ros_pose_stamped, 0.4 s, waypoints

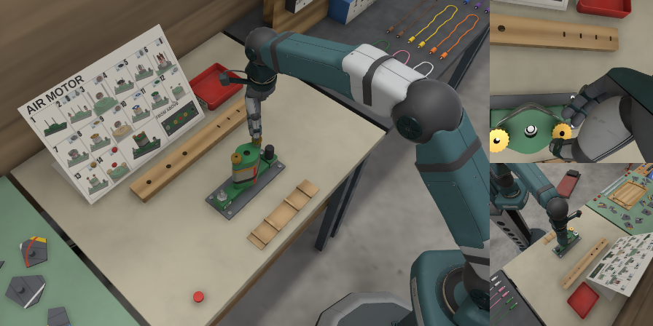R 466 -408 176, -3 60 -80, 4 -80 -60, 28, tips 15 25 124, 21 68 126, 4 69 125. Base. Camera 514 238 964, -2 -58 -82, -100 3 0
pose: {position: {x: 0.4664, y: -0.4080, z: 0.1758}, orientation: {x: -0.948, y: -0.021, z: 0.008, w: 0.319}}
gripper: {position: 0.0279}
thumb: {thumb_x: 0.0155, thumb_y: 0.0255, thumb_z: 0.1241}
index: {index_x: 0.0213, index_y: 0.0682, index_z: 0.1256}
middle: {middle_x: 0.0039, middle_y: 0.0686, middle_z: 0.1248}
base: {forward: 0.0000, left: 0.0000, turn_left: 0.000}

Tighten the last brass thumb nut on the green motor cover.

pose: {position: {x: 0.4707, y: -0.4016, z: 0.1753}, orientation: {x: -0.847, y: -0.428, z: 0.140, w: 0.284}}
gripper: {position: 0.0271}
thumb: {thumb_x: 0.0154, thumb_y: 0.0261, thumb_z: 0.1240}
index: {index_x: 0.0214, index_y: 0.0681, index_z: 0.1250}
middle: {middle_x: 0.0040, middle_y: 0.0696, middle_z: 0.1249}
base: {forward: 0.0000, left: 0.0000, turn_left: -0.001}
